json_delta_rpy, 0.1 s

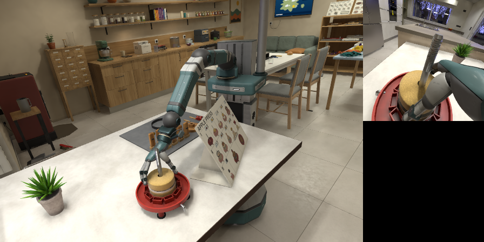R 842 78 107, 24 39 -89, 89 -45 4, 96, tips 17 -18 121, 21 112 120, 4 108 124. Base. Camera 1317 580 656, -72 -56 -42, -58 81 -9

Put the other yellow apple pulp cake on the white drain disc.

{"arm": {"index": {"index_x": 0.1, "index_y": -3.6, "index_z": 2.1}, "middle": {"middle_x": 0.0, "middle_y": -1.6, "middle_z": 1.1}}}
